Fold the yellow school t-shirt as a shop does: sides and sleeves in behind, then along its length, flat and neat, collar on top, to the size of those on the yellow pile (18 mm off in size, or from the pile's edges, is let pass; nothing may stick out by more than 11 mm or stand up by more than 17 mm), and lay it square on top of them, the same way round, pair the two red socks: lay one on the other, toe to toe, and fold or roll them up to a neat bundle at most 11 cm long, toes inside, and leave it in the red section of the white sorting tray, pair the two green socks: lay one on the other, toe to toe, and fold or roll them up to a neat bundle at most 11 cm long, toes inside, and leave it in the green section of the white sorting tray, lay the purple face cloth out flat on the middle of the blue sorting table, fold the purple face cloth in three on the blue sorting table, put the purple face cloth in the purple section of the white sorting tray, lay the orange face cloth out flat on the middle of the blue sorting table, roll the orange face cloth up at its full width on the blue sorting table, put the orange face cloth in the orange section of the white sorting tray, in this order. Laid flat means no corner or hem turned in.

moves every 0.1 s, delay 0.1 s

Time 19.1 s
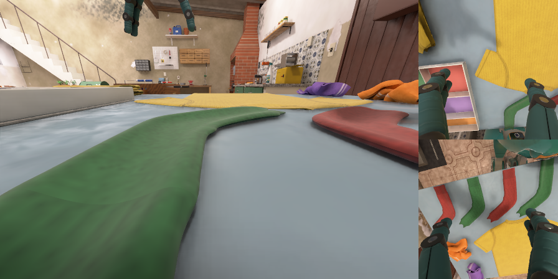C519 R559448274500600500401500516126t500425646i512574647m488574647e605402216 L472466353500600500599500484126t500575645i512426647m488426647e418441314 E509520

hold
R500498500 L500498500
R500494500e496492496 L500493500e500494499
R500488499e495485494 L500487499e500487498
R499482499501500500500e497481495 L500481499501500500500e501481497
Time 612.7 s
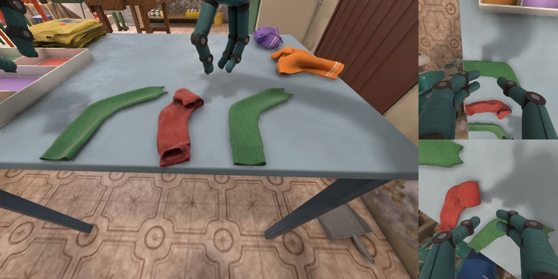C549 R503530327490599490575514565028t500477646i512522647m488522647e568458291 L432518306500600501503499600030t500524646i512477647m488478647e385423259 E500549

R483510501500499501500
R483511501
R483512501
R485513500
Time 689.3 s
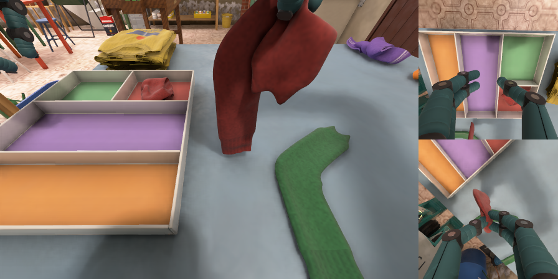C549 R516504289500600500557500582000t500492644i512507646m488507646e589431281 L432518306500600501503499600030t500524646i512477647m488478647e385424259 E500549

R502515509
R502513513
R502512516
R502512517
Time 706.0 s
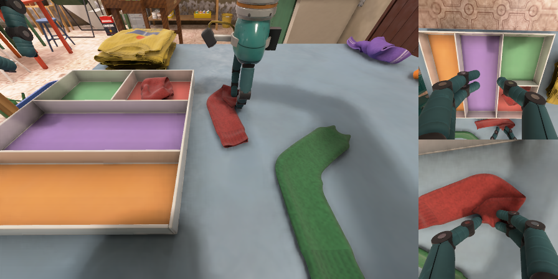C549 R517548325500600502508498600020t500482643i512520645m488518645e578462290 L432518306500600501503499600030t500524646i512477647m488478647e385423259 E500549

R501502502t500503500i500496500m500496500
R500502502t500503500m500497500
R500502502t500503500i500497501m500497500
Rt500503500i500497501m500497500
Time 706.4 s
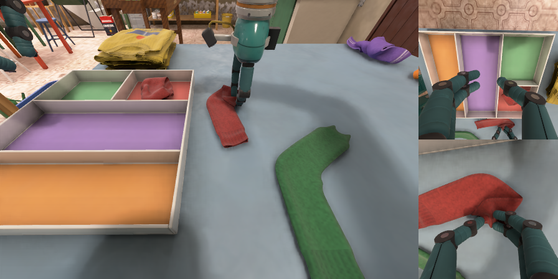C549 R518548326500600502508498600012t500486643i512516644m488514645e577462290 L432517306500600501503499600030t500524646i512477647m488478647e385423259 E500549

R501503502m500497500
R501503502t500503499i500497500m500497500
R500503502t500503499m500497499
Ri500498501
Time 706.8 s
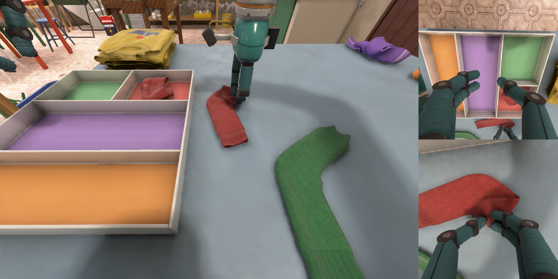C549 R518548327500600502508498600005t500489643i512511644m488510645e577462290 L432518306500600501503499600030t500524646i512477647m488478647e385423259 E500549

R501502501t500502500i500499501m500498500
R501502502
Rt500502500i500499500m500498500
R500503501t500502500m500498500
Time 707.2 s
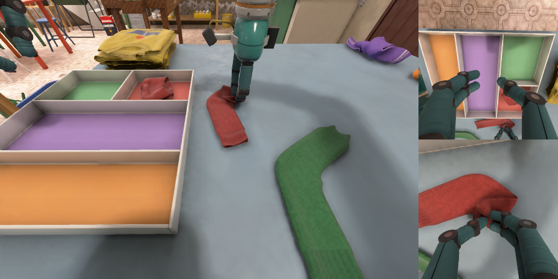C549 R518548328500600502508498600000t500491643i512508643m488508644e576462290 L432518306500600501503499600030t500524646i512477647m488478647e385423260 E500549

R500503500t500502500i500500501
hold
Rt500502499i500500501m500499500
Rt500503499m500498500
hold
Ri500500501
Ri500499501
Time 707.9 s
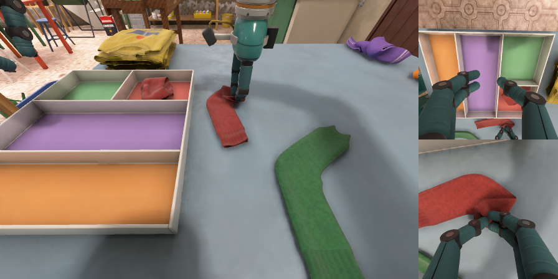C549 R518548329500600502508498600000t500492643i512507643m488506645e576463290 L432518306500600501503499600030t500524646i512477647m488478647e385423260 E500549

hold
R500500500500500500500m500498500
R501498501499503500500t500503499
R502494501498507501500
R503491502497510501500i500499500m500497499
R504489504497511501500t500503499i500498500
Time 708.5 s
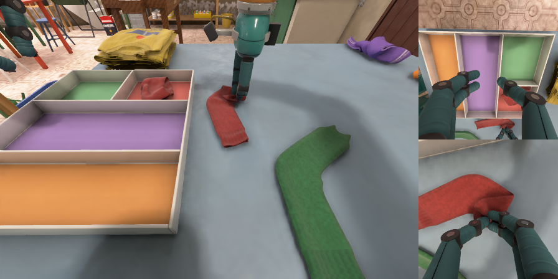C549 R518546329499600499516501599000t500493643i512507644m488506645e577462290 L432517306500600501503499600030t500524646i512477647m488478647e385423259 E500549

R505489506498511501500
R507490508498511501500
R508491509497510501500
R508492511497510502500
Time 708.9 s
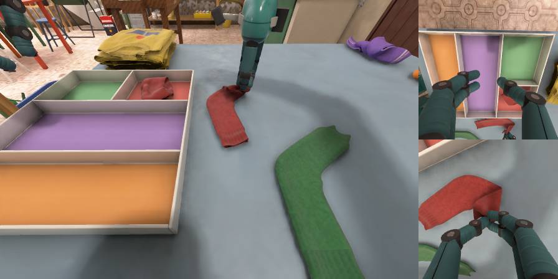C549 R521541332497600496532505595000t500493643i512506645m488506645e578460289 L432517306500600501503499600030t500524646i512477647m488478647e385423259 E500549

R509493511498511502500
R510496511498511501500
R510497511498511501500
R509498512497511501500
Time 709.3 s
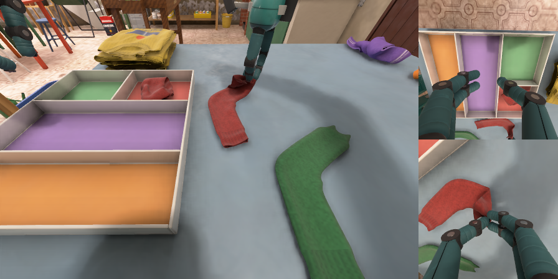C549 R525539337494600493547509588000t500493643i512506645m488506645e579460289 L432517306500600501503499600030t500524646i512477647m488478647e385423259 E500549

R510500512498510501500
R510503512498510501500
R511505512498511501500
R510506510498511501500
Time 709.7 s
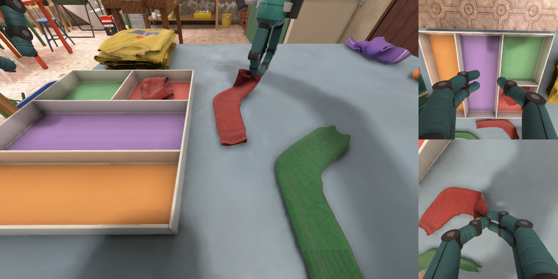C549 R530540342491599491560513579000t500493643i512506645m488506645e578463289 L432517306500600501503499600030t500524646i512477647m488478647e385423259 E500549

R509506509498510501500
R508507510498510502500
R506509509497511502500
R504510507497511501500
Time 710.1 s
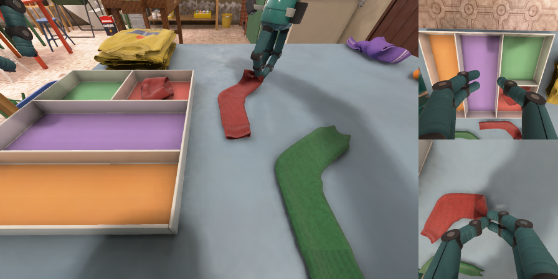C549 R533543346487599489571517568000t500493643i512506645m488506645e576466289 L432517306500600501503499600030t500524646i512477647m488478647e385423259 E500549

R503510505498511501500
R502510503498511501500
R501509501499507501500t500503499
R500504500500503500500
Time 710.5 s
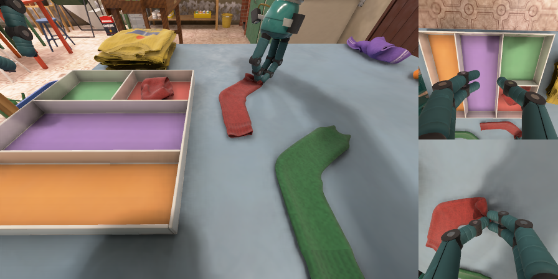C549 R534547347484598488580520557000t500493643i512506645m488506645e575470289 L432517306500600501503499600030t500524646i512477647m488478647e385423259 E500549

hold
R500500500500500500500t500504499i500498499m500496499
hold
hold
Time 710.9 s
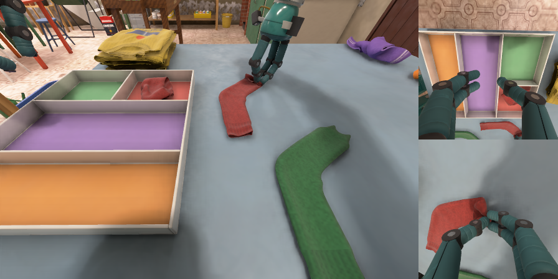C549 R534547347484598488580520556000t500494643i512506645m488506646e575470289 L432517306500600501503499600030t500524646i512477647m488478647e385423259 E500549

hold
R500500501501500498500t500503499i500498500m500497499
R501500501502500496500t500498501i500502501m500502500
R501501501503500496500t500493502i500506502m500506501
R503502501504500496500t500492502i500507502m500507501
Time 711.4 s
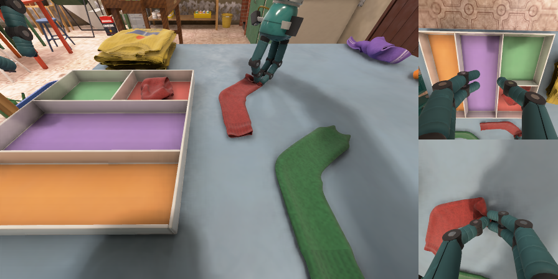C549 R534547347487599490581516557000t500493644i512507645m488507646e575468290 L432517306500600501503499600030t500524646i512477647m488478647e385423259 E500549

R503501501503500496500t500490501i500509501m500509501
R502500501503500496500t500495500i500504500m500504500
R502500501503500495500t500492500i500507500m500507500
R503500501503500495500t500496500i500504500m500504500
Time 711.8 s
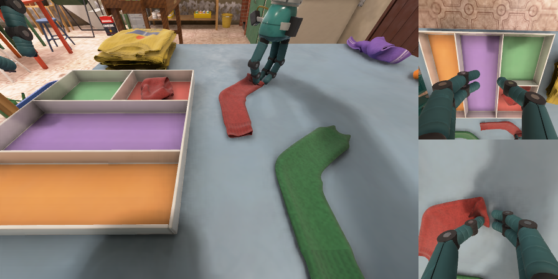C549 R535548348493600495582508557014t500484645i512515647m488515647e576467290 L432517306500600501503499600030t500524646i512477647m488478647e385423259 E500549

R502500501503500496500t500494500i500507500m500507500
R502500502503500496500
R502499502
R503497502
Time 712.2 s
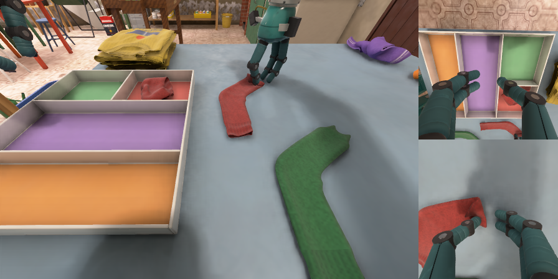C549 R536547349500600499582501557027t500477645i512521647m488521647e575465290 L432517306500600501503499600030t500524646i512477647m488478647e385423259 E500549

R504494503
R504492503
R504488503
R503484502
